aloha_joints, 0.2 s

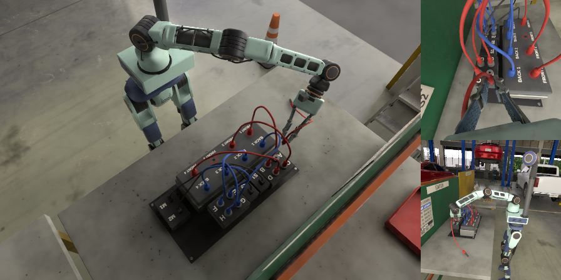R joints -23 74 37 43 108 -98 -55, 634 212 211, 16 -66 -73, -96 -27 4, 16. Torso joints 454. Base. Camera 881 -370 1161, -39 31 -87, 63 78 -1
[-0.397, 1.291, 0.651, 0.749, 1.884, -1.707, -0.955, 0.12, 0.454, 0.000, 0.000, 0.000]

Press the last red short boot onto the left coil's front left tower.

[-0.352, 1.282, 0.644, 0.790, 1.878, -1.671, -0.921, 0.05, 0.454, 0.000, 0.000, 0.000]
